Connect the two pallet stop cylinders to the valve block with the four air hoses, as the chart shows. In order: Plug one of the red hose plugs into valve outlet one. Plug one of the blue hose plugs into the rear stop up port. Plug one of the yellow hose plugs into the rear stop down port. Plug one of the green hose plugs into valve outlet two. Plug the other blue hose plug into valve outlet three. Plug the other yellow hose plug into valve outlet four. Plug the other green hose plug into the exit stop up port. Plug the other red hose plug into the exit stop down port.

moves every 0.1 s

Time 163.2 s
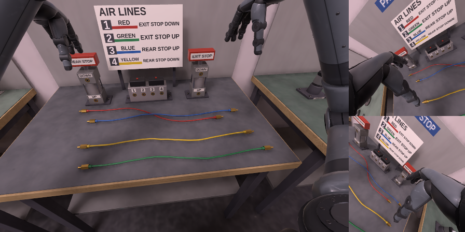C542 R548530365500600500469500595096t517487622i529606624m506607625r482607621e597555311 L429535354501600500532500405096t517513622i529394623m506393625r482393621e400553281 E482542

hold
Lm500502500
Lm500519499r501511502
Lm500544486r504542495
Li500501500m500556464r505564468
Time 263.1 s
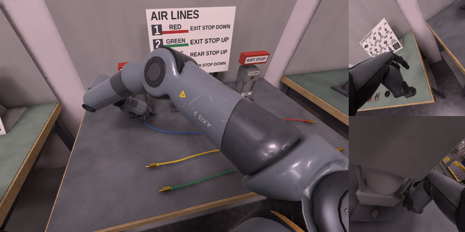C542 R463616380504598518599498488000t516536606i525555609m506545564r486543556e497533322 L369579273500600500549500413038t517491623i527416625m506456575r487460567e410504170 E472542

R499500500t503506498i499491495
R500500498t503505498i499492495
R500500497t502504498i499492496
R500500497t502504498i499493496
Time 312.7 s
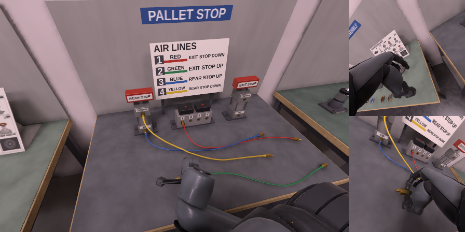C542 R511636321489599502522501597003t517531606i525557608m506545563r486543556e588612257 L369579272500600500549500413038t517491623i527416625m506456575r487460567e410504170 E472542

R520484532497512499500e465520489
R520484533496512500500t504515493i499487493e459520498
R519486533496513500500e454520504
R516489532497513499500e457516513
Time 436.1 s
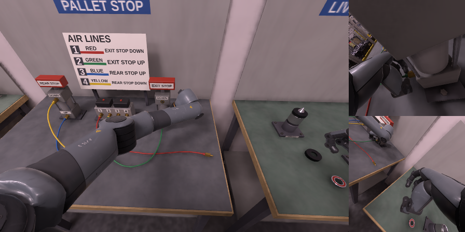C544 R607585304499600501479499598015t517524608i526568609m506544575r487540567e604605225 L484646388494599513597503524003t517468607i525441609m506457575r487460567e461579319 E514544

Lt500498500i500505500
Lt500497500i500500499
Lt500496500
Lt501498499i500504498
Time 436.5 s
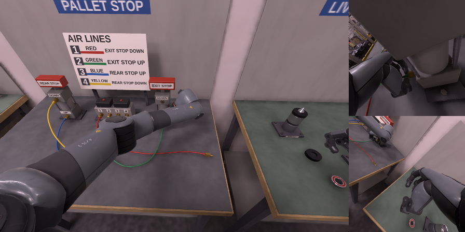C544 R607585304499600501479499598015t517524608i526568609m506544575r487540567e604605225 L484646388494599513597503524000t517466608i525442609m506457575r487460567e461579319 E514544

L499500502t501493496i499510495m500500497r500499498
L499500503t502489494i499515492r500500497
L501499504t502487493i499515491m500500497
L501499505t503487494m500500497r500500497
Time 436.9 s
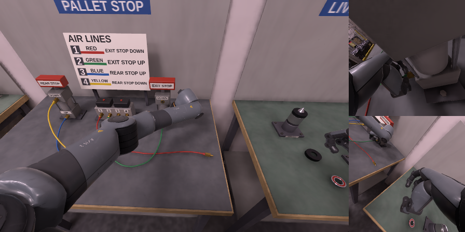C544 R607585304499600501479499598015t517524608i526568609m506544575r487540567e604605225 L484646388494599512597503525000t516465606i525445608m506456572r487460564e462579319 E514544

L502499505t503487494m500500497r500500497
L502499506m500500497
L503499507i499515491m500500497r500500497
L503499508
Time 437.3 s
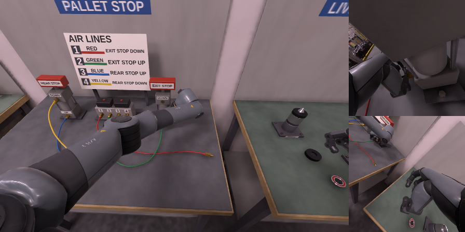C544 R607584304499600501479499598015t517524608i526568609m506544575r487540567e604605225 L485646389494599513597503525000t516464606i525444609m506456568r487460560e465579319 E514544

R501501502 L503499508m500500497r500500497
L503500507
L503500506m500500497r500499498
L503499506
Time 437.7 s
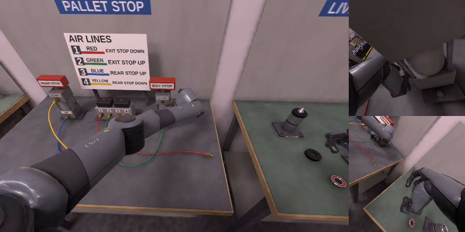C544 R607584304499600501479499598015t517524608i526568609m506544575r487540567e604605226 L485646390494599513597503525000t516464606i525444609m506456565r487459558e467578319 E514544

hold
Lm500499499r500499499
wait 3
L502500507
hold
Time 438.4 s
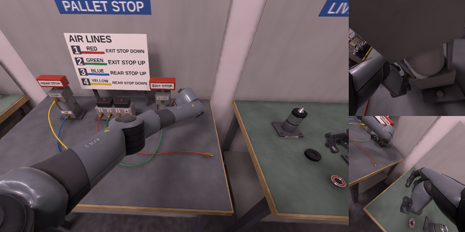C544 R607584304499600501479499598015t517524608i526568609m506544575r487540567e604605226 L485646391494599513597503526000t516464606i525444609m506455564r487458557e468578319 E514544

hold
hold
L501501505t503489495i499515492r500499500
L500501503t503491496i499513493
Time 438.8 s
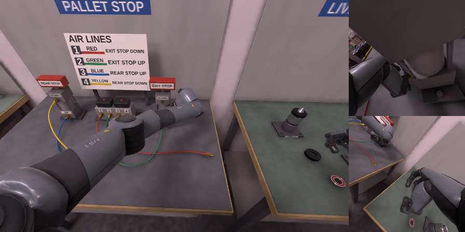C544 R607584304499600501479499598015t517524608i526568609m506544575r487540567e604605226 L484646391494599513597503525000t516464606i525444609m506455564r486458557e467578319 E514544

L500500502t503493497i499511494
R500501503 L500500501t502494498i499510495
L500500500t502495498i499509496
hold
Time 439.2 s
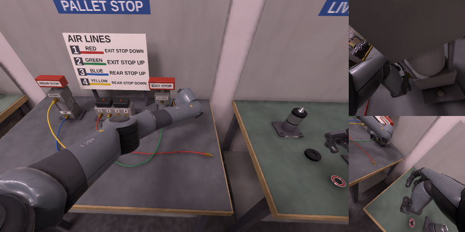C544 R607585304499600501479499598015t517524608i526568609m506544575r487540567e604605225 L484645389494599513597503525000t516465607i525444609m506455564r486457557e463579319 E514544

L501501500t502495498
Li500508496
L502501500t501497499i500504497m500500502r500501502
L503500500t501499500i500500499m500501507r500502506
L503500500t500507502i501491500r500501507
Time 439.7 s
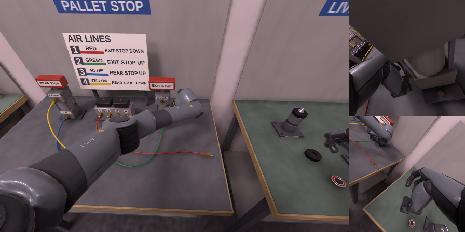C544 R607585304499600501479499598015t517524608i526568609m506544575r487540567e604605225 L484645389494599513597503525000t517465607i525444609m506456566r487458559e463579319 E514544

Lt500509501i501489500m500500506r500501505
Lt500510501i501490500m500500506r500501505
L500499500t500504500i500495500
Li500499500
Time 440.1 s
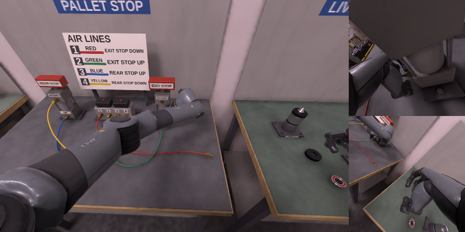C544 R607585304499600501479499598015t517524608i526568609m506544575r487540567e604605225 L485645389494599513597503524013t517475608i526433609m506457574r487460566e464579318 E514544

Li500501500
hold
L499499499
L499498497500501500500
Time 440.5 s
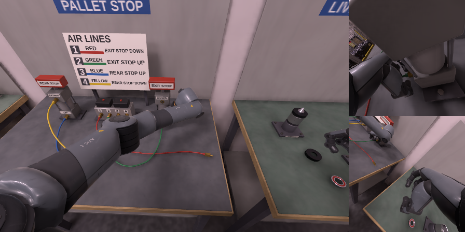C544 R607585304499600501479499598015t517524608i526568609m506544575r487540567e604605225 L484645389494599513597503524013t517474608i526433609m506456575r487460566e463579318 E514544

L499497495500503500500
L499496492500505500500
L500495489500507500500
L500493488500508500500
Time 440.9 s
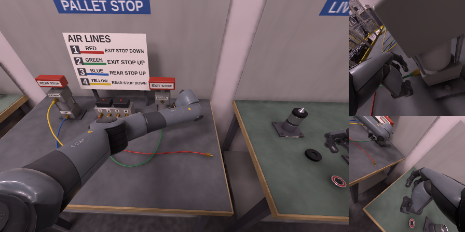C544 R607585304499600501479499598015t517524608i526568609m506544575r487540567e604605225 L485643385495599514599503515012t517474608i526433609m506456575r487460566e454580319 E514544

L501492487500509500500
L503493487499511499500e477499500
L507492487499513499500
L510491487500515499500
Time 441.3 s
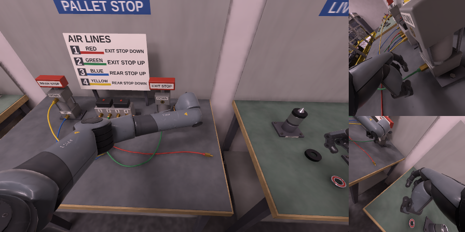C544 R607585304499600501478499598015t517524608i526568609m506544575r487540567e604605224 L487640379498599514600502497012t517474608i526433609m506456575r487460566e444581319 E514544

L514490487500516499500
L517490487500517499500t500501500i500499500
L520491487500518499500
L522493487500518499500
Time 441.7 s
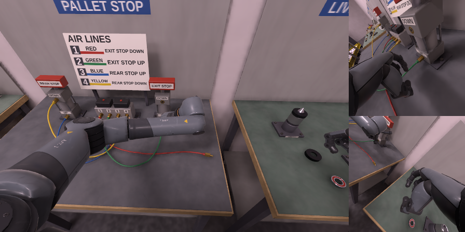C544 R607585304499600501479499598015t517524608i526568609m506544575r487540567e604605224 L494635374504599514596501471014t517475608i526433609m506456575r487460566e439580319 E514544

L521495488500518499500e496494502
L521498488500518499500
L519499487500518499500
L517501486500518499500
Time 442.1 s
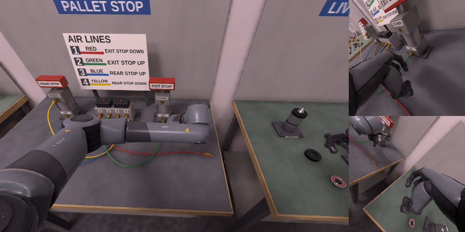C544 R607585304499600501479499598015t517524608i526568609m506544575r487540567e604605224 L502635368509599513584500445014t517475608i526433609m506456575r487460566e437579319 E514544

L517501486500518499500
L518501486500518499500
L519502486500518499500e496496501
L520503486500518499500
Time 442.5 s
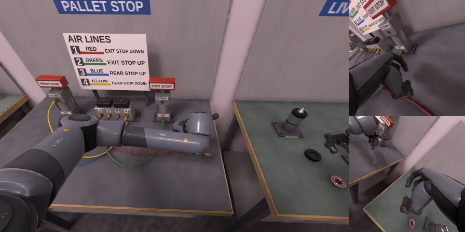C544 R607585304499600501479499598015t517524608i526568609m506544575r487540567e604605224 L511636363513599510565499424014t517475608i526433609m506456575r487460566e435578319 E514544

L520505485500518499500
L519506484500518498500
L519507484500518498500
L519508486500518499500
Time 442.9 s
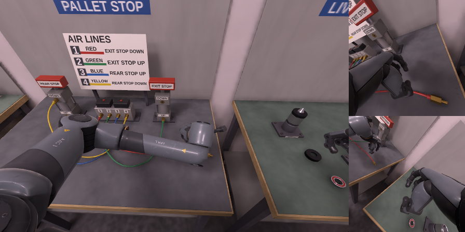C544 R607585304499600501479499598015t517524608i526568609m506544575r487540567e604605224 L519638356517598506542498409014t517475608i526433609m506456575r487460566e434578319 E514544

L517509486500517499500e500498501
L516509487500515499500
L514508489500513499500
L513508489500512499500
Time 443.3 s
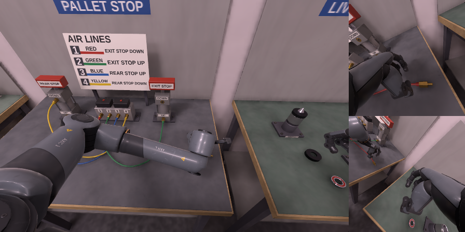C544 R607585304499600501479499598015t517524608i526568609m506544575r487540567e604605224 L526642351518598502521498402014t517475608i526433609m506456575r487460566e435578319 E514544

L511507490500511499500
L510507491500509499500
L509506494500507499500
L507505496500505499500
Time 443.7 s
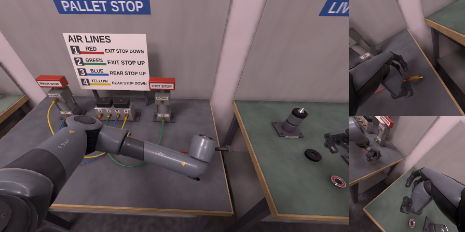C544 R607585304499600501479499598015t517524608i526568609m506544575r487540567e604605224 L530645348519598500508498400014t517475608i526433609m506456575r487460566e436579319 E514544

L505503497500503500500
L503502498500502500500
hold
hold
hold
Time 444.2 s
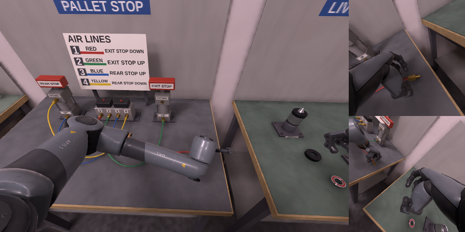C544 R607585304499600501479499598015t517524608i526568609m506544575r487540567e604605224 L532646348519598499505498400014t517475608i526433609m506456575r487460566e437580319 E514544

L500502499500501500500
L500504498
L500507497500502500500e500500501
L500509497500502500500
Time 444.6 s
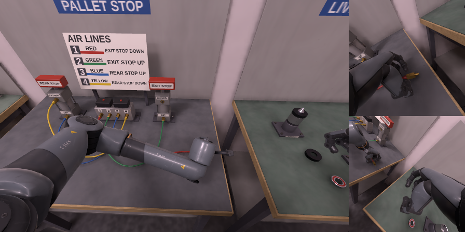C544 R607585304499600501479499598015t517524608i526568609m506544575r487540567e604604225 L532648347519598499503498400014t517475608i526433609m506456575r487460566e437579319 E514544

L500510499
L501511500
L501509500
L500506500
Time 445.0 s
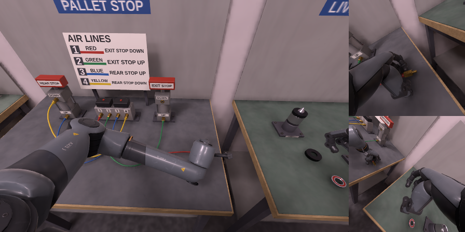C544 R607584304499600501479499598015t517524608i526568609m506544575r487540567e604605225 L532651347519598499503498400013t517474607i526433609m506456575r487460566e437581318 E514544

Lt500501500
hold
Lt500500501
hold
Lt500496501i499505501
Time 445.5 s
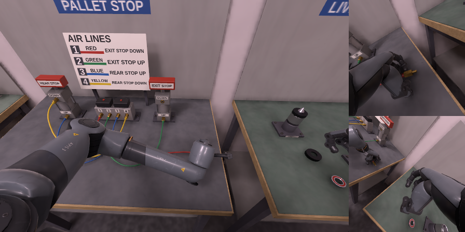C544 R607585304499600501479499598015t517524608i526568609m506544575r487540567e604605225 L532652347520598499503498400013t517475607i526433609m506456575r487460566e437581318 E514544

hold
Lt500496500
Li499505500
Li500505500
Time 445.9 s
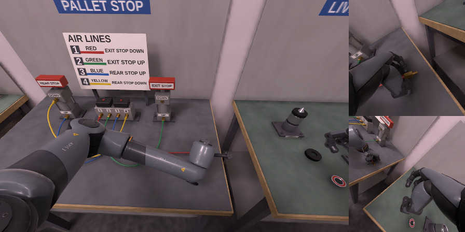C544 R607585304499600501479499598015t517524608i526568609m506544575r487540567e604605225 L532652347520598499503498400007t517471607i525438609m506456575r487460566e437581318 E514544

Lt500498501i500505500
Lt500501500i500501499
L499504500t501497499i500502498m500500498r500500498
Lt501495498i500505497m500500497r500500497
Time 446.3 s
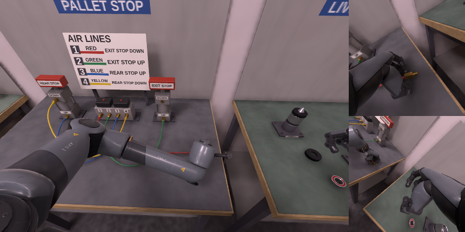C544 R607584304499600501479499598015t517524608i526568609m506544575r487540567e604605225 L532652347520598499503498400006t517471606i525441608m506456575r487460566e437582318 E514544

Lt501490497i499509495
Lt501488496i499512494m500500497r500500497
Lm500500497r500500497
L499503501500500500500t502486495i499512494m500500497
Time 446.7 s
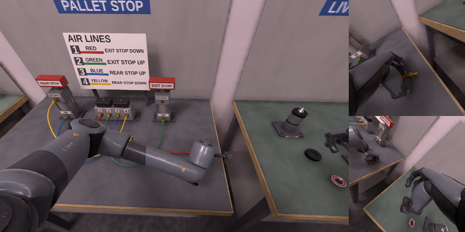C544 R607585304499600501479499598015t517524608i526568609m506544575r487540567e604605225 L532652347520598499503498400003t517469606i525443607m506456571r487460562e437582318 E514544

Li499511495m500500497r500500497
L498503501i499511495m500500497
Lt503486495m500500497r500499497
hold
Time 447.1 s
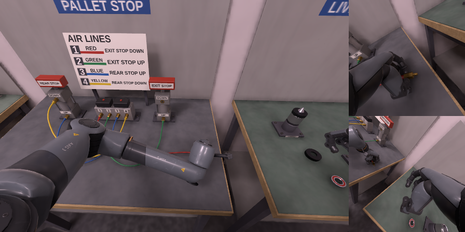C544 R607584304499600501479499598015t517524608i526568609m506544575r487540567e604605225 L532652347520598499502498400003t517469606i525443607m506456567r487459559e437582318 E514544

Lm500500497r500499498
hold
L498503501
L498502501m500499499r500499499
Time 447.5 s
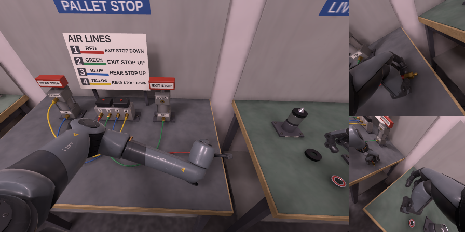C544 R607585304499600501479499598015t517524608i526568609m506544575r487540567e604605225 L532652347520598499502498400003t517469606i525443607m506456564r487459557e437582318 E514544

L498500501
L498498502
L499496502
L500493501t503489495i499508497m500499499r500499500
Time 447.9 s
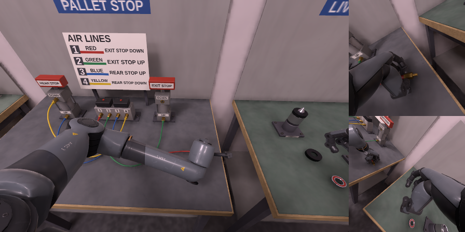C544 R607584304499600501479499598015t517524608i526568609m506544575r487540567e604605225 L532650347520598499503498400003t516469607i525443607m506455564r486458556e437581318 E514544

L499492500t503494497i500504499
L499494500
L499496500
L498496501500499500500
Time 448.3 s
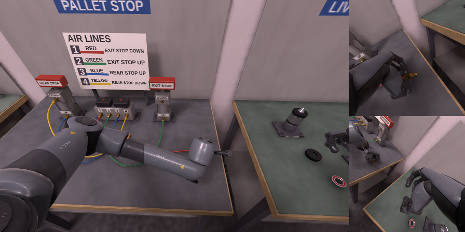C544 R607584304499600501479499598015t517524608i526568609m506544575r487540567e604605225 L531648347520598499503498400004t516469607i525443608m506454563r486457556e436580318 E514544

L497494502499498500500e499494502
L496492503499497500500
L495490505499496501500
L494488506499495501500
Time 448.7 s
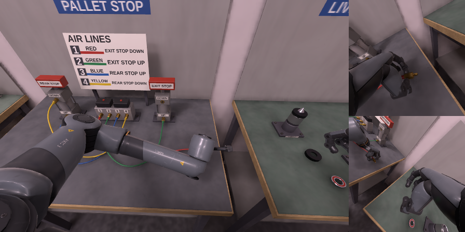C544 R607585304499600501478499598015t517524608i526568609m506544575r487540567e604605225 L530645349519598498508497400004t516469607i525443608m506454563r486457556e435578319 E514544

L493486507498494500500
L491485509498493500500
L489484510498492500500
L486485511498490500500
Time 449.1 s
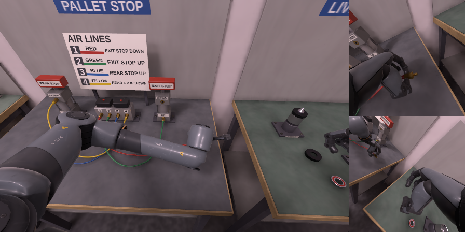C544 R607585304499600501479499598015t517524608i526568609m506544575r487540567e604605224 L525638352520598498520494402004t517469607i525443608m506454563r486457556e433576320 E514544

L483485511498489500500e493491502
L481484513497488500500
L478484515497487500500
L476485516497486500500
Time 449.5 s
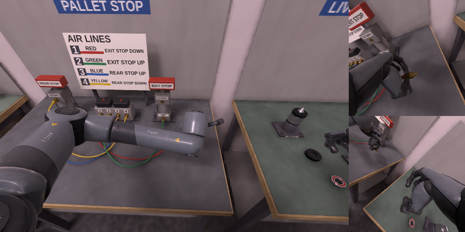C544 R607585304499600501479499598015t517524608i526568609m506544575r487540567e604605225 L516631358521598498538490408004t517469607i525443608m506454563r486457556e429572320 E514544

L475487516497486500500
L475488516497485500500
L477489515496485500500e493492500
L478490515496485500500
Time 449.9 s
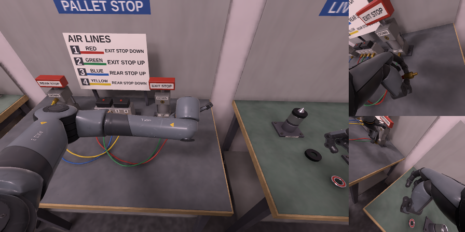C544 R607585304499600501479499598015t517524608i526568609m506544575r487540567e604605225 L506626364522598497557485420004t517469607i525443608m506454563r486457556e425570319 E514544

L480491514497485500500
L482492513498485500500
L484493512498485499500
L486494511498486498500
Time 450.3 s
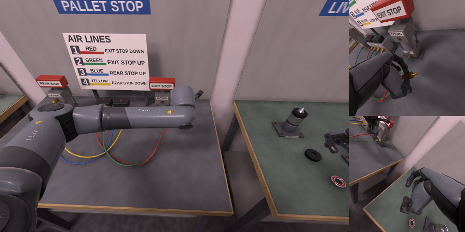C544 R607585304499600501479499598015t517524608i526568609m506544575r487540567e604605224 L499623370524597499574481435004t517469607i525443608m506454563r486457556e424569319 E514544

L485494510498486498500
L486494510498485499500
L487494510498485499500
L488495510498485498500e501497502
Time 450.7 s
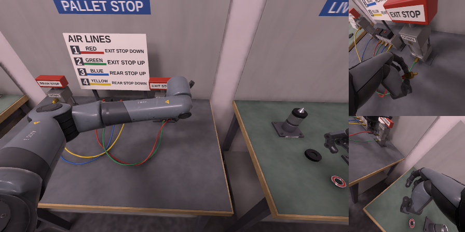C544 R607585304499600501479499598015t517524608i526568609m506544575r487540567e604605224 L493620374527596501586477454004t517469607i525443608m506454563r486457556e424569319 E514544

L488496509498485498500
L489496509498485498500
L490497509498486498500
L491498509498486499500
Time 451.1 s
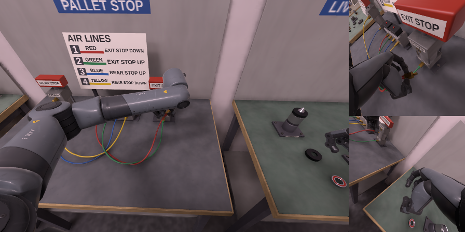C544 R607584304499600501479499598015t517524608i526568609m506544575r487540567e604605225 L489618378529596505593473476004t517469607i525443608m506454563r486457556e424568320 E514544

L492497509498485499500
L493498508499485499500t503492496
L494498508500485499500
L495498507500486499500
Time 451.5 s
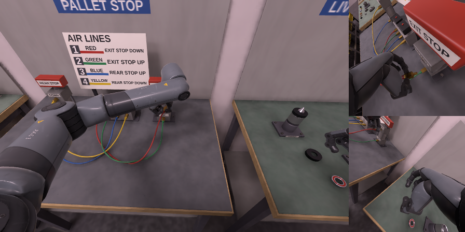C544 R607584304499600501479499598015t517524608i526568609m506544575r487540567e604605225 L486618381529595510596471498004t517469607i525442608m506454563r486457556e427569321 E514544

L495498505500488499500t502493497i500504499
L496498504500489499500e504497501
L496499504500489499500
L497499504500490500500i500505497
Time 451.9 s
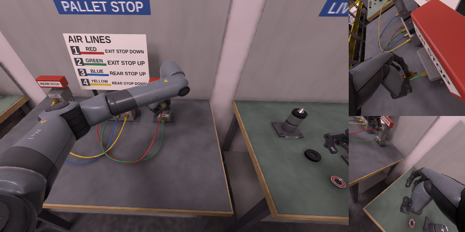C544 R607585304499600501479499598015t517524608i526568609m506544575r487540567e604605224 L485618383528595515594469515004t517469607i525442609m506454563r486457557e429569321 E514544

L497500503500492500500
L499499503500493499500
L499499503500494499500
L499499502500495500500
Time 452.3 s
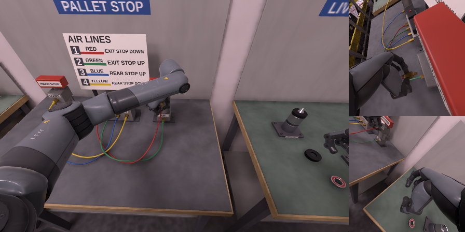C544 R607585304499600501479499598015t517524608i526568609m506544575r487540567e604605224 L484618385527594518592469524004t517469606i525442609m506454563r486457556e431570321 E514544

L498500501500496500500
L499500501500497500500
L500500500500498500500
L500500500
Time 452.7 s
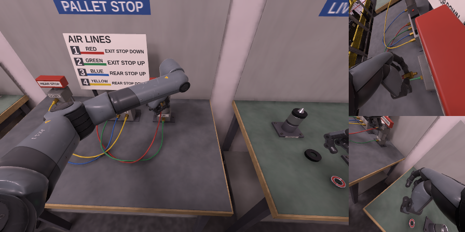C544 R607585304499600501479499598015t517524608i526568609m506544575r487540567e604605224 L484618385527594519591469528004t517469606i525442609m506454563r486457557e432570322 E514544

hold
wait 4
L500499500499500500500
L501499500
L501499502498501500500
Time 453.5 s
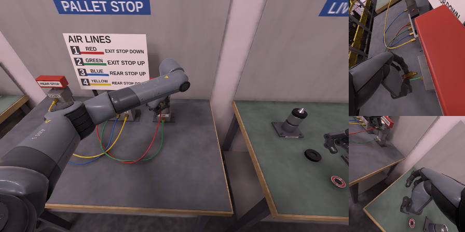C544 R607585304499600501479499598015t517524608i526568609m506544575r487540567e604605224 L484618385527595518591469528004t517469606i525442609m506454563r486457556e432570322 E514544

L501500503497501500500
L501500503496502500500
L501500503496502500500
L501500503497502500500
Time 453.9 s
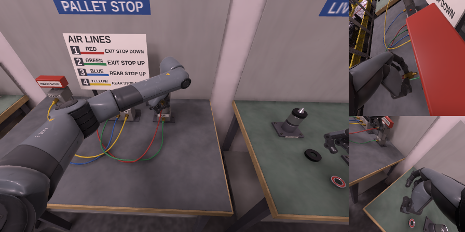C544 R607585304499600501479499598015t517524608i526568609m506544575r487540567e604605224 L484618386527595512592471528004t517469606i525442609m506454563r486457556e435569323 E514544

L500500502497501500500
L500500501498501500500
L500499501499501500500
hold
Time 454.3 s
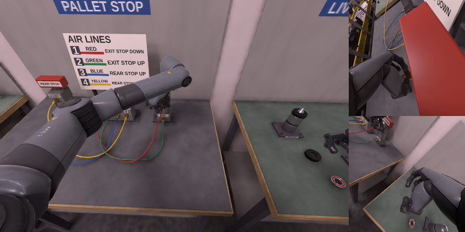C544 R607585304499600501479499598015t517524608i526568609m506544575r487540567e604605224 L484618387527596509592471527004t517469606i525442609m506454563r486457556e437568323 E514544

hold
hold
L500500501
hold
L500500501
